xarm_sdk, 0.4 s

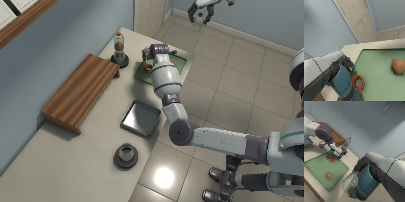R 647 -457 307, 0 0 -100, 97 26 0, 52, tips 22 21 153, 30 93 154, 6 93 154. L 823 -230 60, 0 0 -100, -76 65 1, 80, tips 21 -7 153, 30 -108 154, 6 -108 154. Base. Camera 492 674 1130, 16 -52 -84, -90 -43 9
right.set_servo_cartesian([646.6, -457.3, 307.4, -180.0, 0.2, 105.0])
right.set_gripper_position(368)
right.move_thumb(21.6, 21.3, 153.1)
right.move_index(29.8, 93.1, 154.4)
right.move_middle(6.2, 93.3, 154.3)
left.set_servo_cartesian([823.5, -229.8, 60.4, 179.7, 0.0, -130.8])
left.set_gripper_position(572)
left.move_thumb(21.1, -7.5, 153.3)
left.move_index(29.9, -108.1, 154.4)
left.move_middle(5.5, -107.9, 153.9)
base.move(0.0, 0.0, 0.0)

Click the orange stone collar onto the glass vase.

right.set_servo_cartesian([646.6, -457.4, 307.8, -180.0, 0.2, 105.0])
right.set_gripper_position(261)
right.move_thumb(23.9, 51.4, 146.0)
right.move_index(29.0, 73.8, 150.5)
right.move_middle(6.9, 81.6, 150.8)
left.set_servo_cartesian([823.4, -230.1, 55.5, 179.8, 0.0, -130.7])
left.set_gripper_position(511)
left.move_thumb(21.2, -11.9, 153.3)
left.move_index(29.9, -104.6, 154.4)
left.move_middle(5.5, -104.9, 153.9)
base.move(0.2, 0.0, 0.0)
